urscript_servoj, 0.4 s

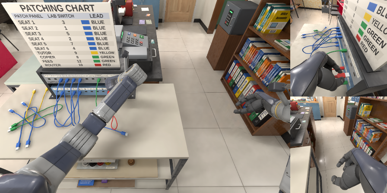R joints 77 35 -40 113 47 -90 32, 459 -372 1058, 28 45 -85, 85 -53 0, 15, tips 15 25 124, 15 68 125, 6 43 74, -10 40 66, -22 39 59. L joints -2 53 -38 62 -18 -101 139, 666 151 1001, 66 1 -75, 14 -98 11, 3, tips 14 -32 124, 17 -56 126, 7 -46 62, -10 -44 56, -22 -42 51. Torso joints 633. Base. Head 0 47. Camera 114 -2 1494, 68 0 -73, 0 -100 0
servoj([1.3353, 0.6032, -0.7032, 1.9750, 0.8175, -1.5777, 0.5641]) # right
rq_move(215) # right
set_thumb([0.015, 0.025, 0.124]) # right
set_index([0.015, 0.068, 0.125]) # right
set_middle([0.006, 0.043, 0.074]) # right
set_ring([-0.010, 0.040, 0.066]) # right
set_little([-0.022, 0.039, 0.059]) # right
servoj([-0.0349, 0.9308, -0.6718, 1.0856, -0.3140, -1.7635, 2.4306]) # left
rq_move(246) # left
set_thumb([0.014, -0.032, 0.124]) # left
set_index([0.017, -0.056, 0.126]) # left
set_middle([0.007, -0.046, 0.062]) # left
set_ring([-0.010, -0.044, 0.056]) # left
set_little([-0.022, -0.042, 0.051]) # left
set_torso([0.633])
set_base([0.000, 0.000, 0.0000])
set_head([-0.0006, 0.8204])

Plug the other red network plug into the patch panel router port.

servoj([1.3359, 0.6032, -0.7026, 1.9752, 0.8188, -1.5783, 0.5637]) # right
set_thumb([0.016, 0.025, 0.124]) # right
set_index([0.015, 0.067, 0.125]) # right
set_little([-0.021, 0.039, 0.059]) # right
servoj([-0.0632, 0.9616, -0.6575, 0.9925, -0.3128, -1.7321, 2.4649]) # left
rq_move(255) # left
set_thumb([0.016, -0.047, 0.120]) # left
set_index([0.019, -0.040, 0.120]) # left
set_ring([-0.010, -0.044, 0.055]) # left
set_head([-0.0035, 0.8187])
